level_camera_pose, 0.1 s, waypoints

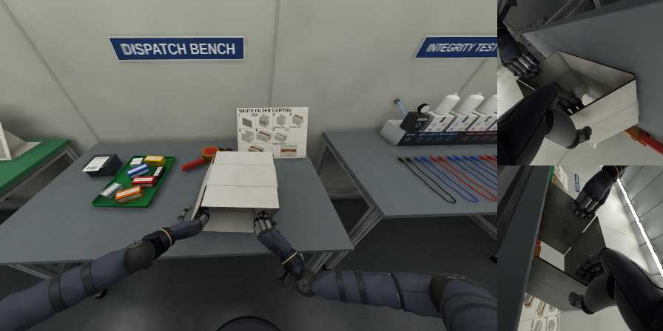R 67 562 336, 0 8 100, -90 -43 3, 31, tips 15 24 124, 21 70 125, 4 70 125, -12 70 122, -28 73 109. L -201 540 357, -2 12 99, -90 -43 3, 31, tips 15 -24 124, 21 -70 125, 4 -70 125, -13 -71 121, -28 -73 109. Base. Head 0 41. Camera 1412, 0 66 75, 100 0 0
R517641334500508600410457503031t500500500i500500500m500500500r500500500l500500500 L450635339498512599410457503031t500500500i500500500m500500500r500500500l500500500 B500500500 E500500

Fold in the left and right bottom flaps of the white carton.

R517640336t500499500m500499500r500501500 L450635341498512599410456503031i500499500r500501500 B499500500 E503500
